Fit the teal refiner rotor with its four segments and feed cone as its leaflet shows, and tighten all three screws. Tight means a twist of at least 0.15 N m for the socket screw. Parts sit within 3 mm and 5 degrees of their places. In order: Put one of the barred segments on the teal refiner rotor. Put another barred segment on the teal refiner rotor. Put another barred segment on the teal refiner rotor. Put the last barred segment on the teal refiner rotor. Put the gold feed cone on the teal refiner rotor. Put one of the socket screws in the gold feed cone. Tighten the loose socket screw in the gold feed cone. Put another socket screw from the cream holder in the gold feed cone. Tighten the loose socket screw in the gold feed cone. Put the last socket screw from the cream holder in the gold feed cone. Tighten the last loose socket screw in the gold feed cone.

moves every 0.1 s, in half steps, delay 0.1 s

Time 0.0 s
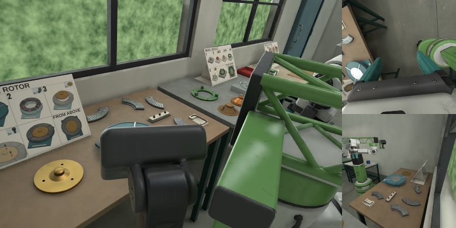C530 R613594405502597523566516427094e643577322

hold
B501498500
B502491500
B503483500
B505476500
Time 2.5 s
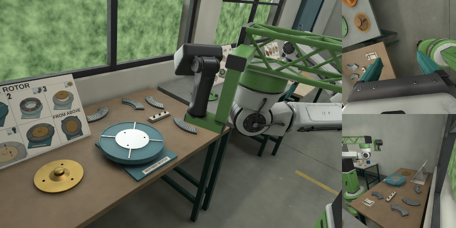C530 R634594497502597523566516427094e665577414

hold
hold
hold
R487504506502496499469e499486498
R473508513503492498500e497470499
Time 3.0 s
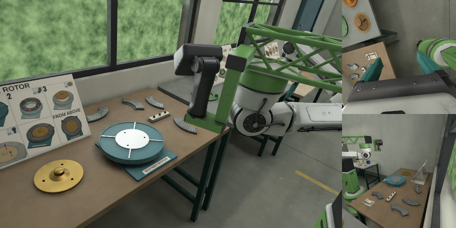C530 R634594497502597523567516427094e665576414

R453514524504486495500e498480518
R434520534507480493500e495496544
R418528542509476492500e491504563
R411528547511474491500e490508569
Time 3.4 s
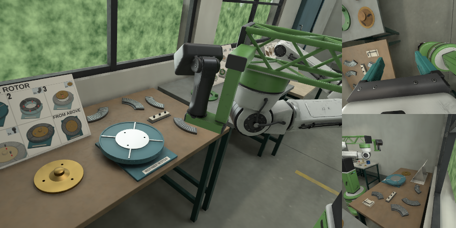C530 R622598503503596527576516437075e664573422

R408528549511472491500e484506578
R405530549511472491500
R405530549512472492500
R405528549512472492500
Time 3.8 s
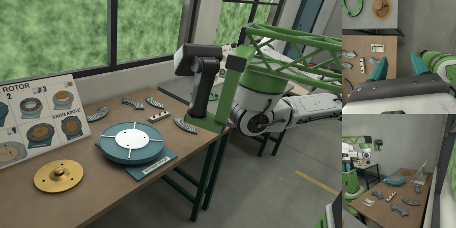C530 R602604514503594535588514455063e659576439

R405528549513472494500e466512580
R405530549513472494500e466514575
R407530547513474494500e460514574
R406528550514474496500
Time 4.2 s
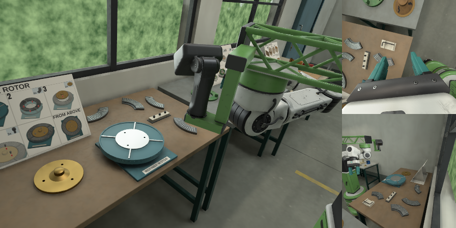C530 R581611524500590543596512476063e651578457

R403526550515472497500
R405528549515472497500
R405530549515472497500
R403528550513472498500
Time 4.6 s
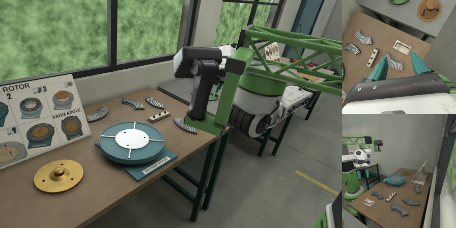C530 R560617535493585552599510497063e640584472

R403528550513472498500e443518555
R405528549514472500500
R404528547516472502500
R404530547516472502500
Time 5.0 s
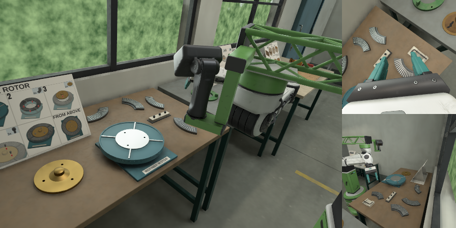C530 R539624545482580557598508519063e627589483

R404528547516472502500
R405526549516474502500
R403528550514474503500
R402528548515472504500
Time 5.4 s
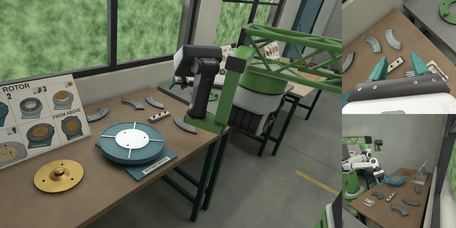C530 R517630556469574560592506539063e613595491

R404526547515472504500
R404526547513472506500
R404528547514472507500
R404528547514472507500
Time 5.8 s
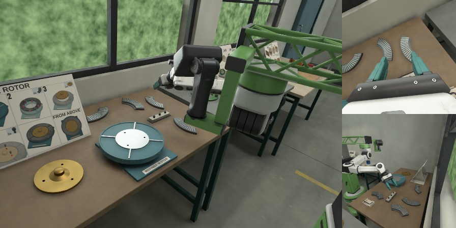C530 R495636565454567559581504558063e598601496

R406526546513474508500
R406526546511474509500
R412528544511474509500
R419528541510476508500
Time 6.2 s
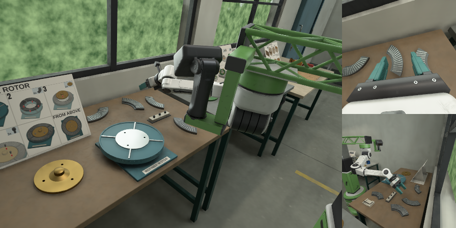C530 R474642575439559554567502574063e580603499

R440526533509482506500
R461522524506488506500
R483518514
R497510507
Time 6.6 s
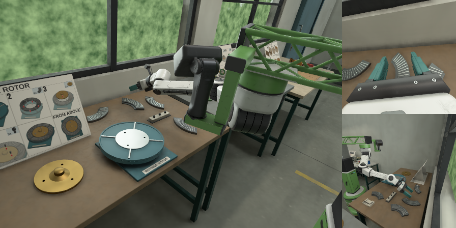C530 R462648581431553548557500582063e568603499

hold
R501500502
hold
hold
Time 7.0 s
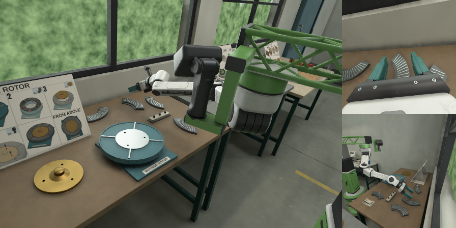C530 R461650581431553548557501582063e568604499

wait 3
R503498501
hold
R501498502
hold
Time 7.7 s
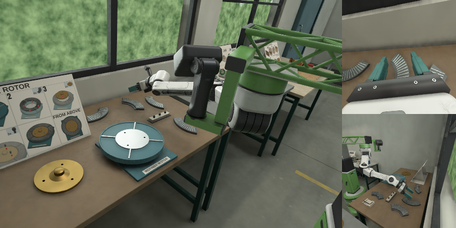C530 R462649581431553548558501582063e568603499

hold
R502510499502500499500
R502524499
R501542497501500502500
R502556496
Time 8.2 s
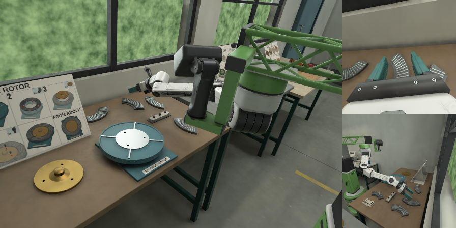C530 R462653581431553549557500582063e567607498

R502562496
R502558499
R500552500
R500542500
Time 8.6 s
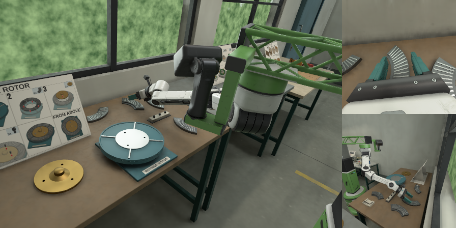C530 R462666581430553549557500582063e564615496

R500526500
R500514500
hold
hold
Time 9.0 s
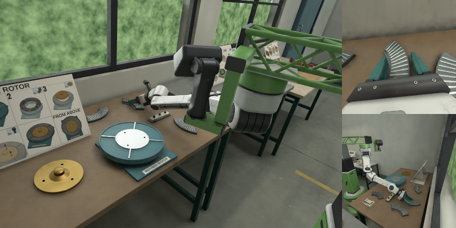C530 R462671581430552549557500582063e562617495

hold
R500502500502500499475
hold
hold
hold
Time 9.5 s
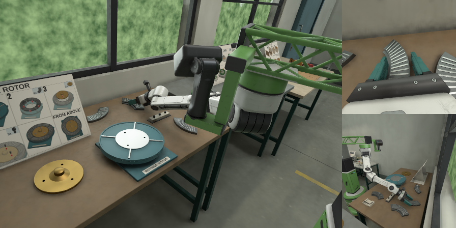C530 R462671581430552549557499582063e562617494

hold
hold
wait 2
R503494501
R503482501
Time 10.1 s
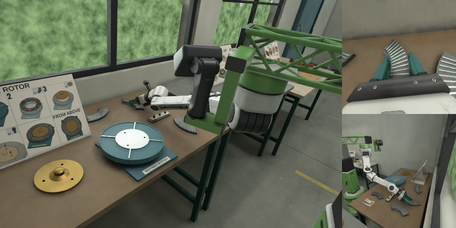C530 R462671581430552549557500582051e562617495

R503454501
R499424498
R504410488
R510416472499500503500
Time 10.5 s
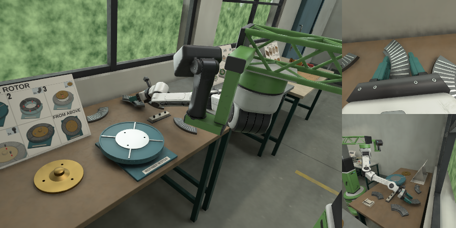C530 R462662580431553549558499582051e568611497

R519436449499502503500
R525462426
R531480410499502503500
R535488400501504502500
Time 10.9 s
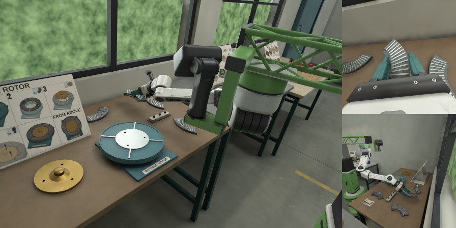C530 R467651567432554550559499581051e583614495

R535492397501504502500e562564459
R532492397501504504500e555560456
R535492397501504504500
R534496396499504503500
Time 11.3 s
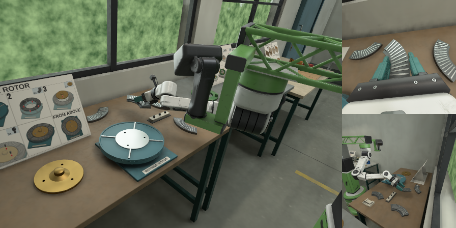C530 R475651545434553553562499579051e596626487

R534494396501504502500
R534494396501504502500
R535494397499504503500
R535494397499504503500e529548450
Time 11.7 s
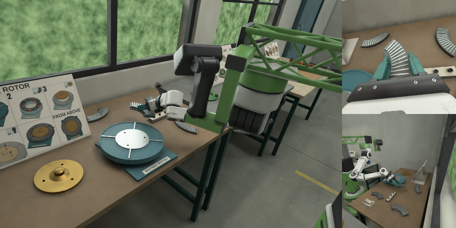C530 R483651523436553555564499576051e605635478

R534494396
R532496397501504502500
R530500411
R524504427499502503500
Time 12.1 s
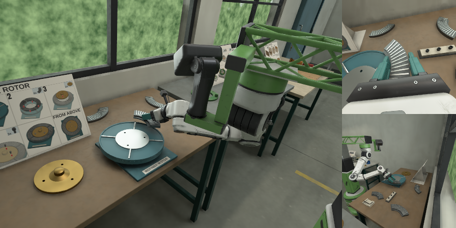C530 R491651502437553557567499574051e610643468

R516510451
R507514471e506518472
R502512489
R499506496
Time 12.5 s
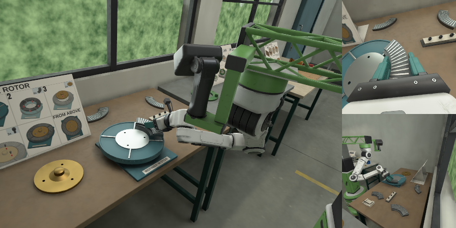C530 R494655493438553557567499574051e612647462

R501502497
hold
hold
hold
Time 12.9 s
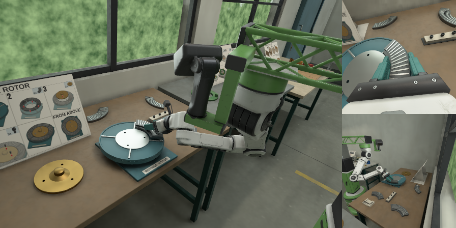C530 R494656493437553557567499574051e612647462

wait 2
R500498500501502502500
R500500500
R499504498501502502500
R501504497
R501506497
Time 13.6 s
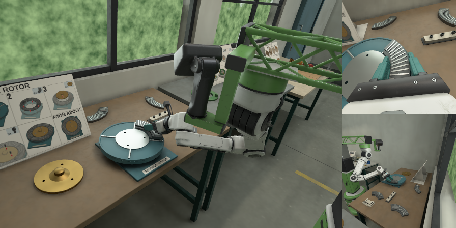C530 R494657493438552558568499573051e611648461

R502506499
R502504499501500502500
R502502499
hold
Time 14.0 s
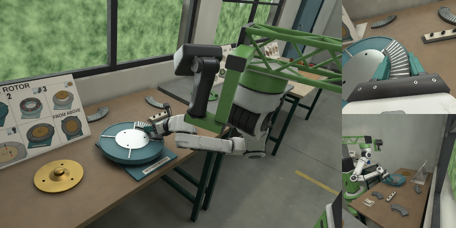C530 R494659493438552559568500573051e612648460

hold
R502496499500500500500
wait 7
R500500500500500500514
R500500500500500500511
hold
hold
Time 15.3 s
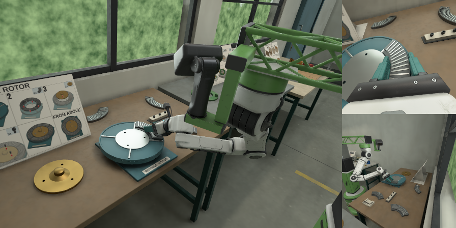C530 R494659493438552559568500573051e612648460

hold
hold
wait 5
R499500498501500497500
hold
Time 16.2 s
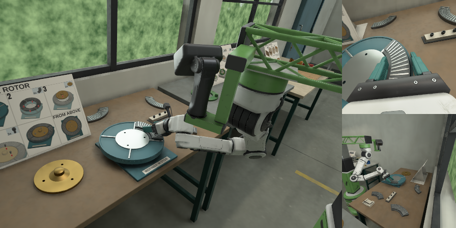C530 R494659493438552559568500573062e612648460

hold
R500500500
R500496500
R501490502
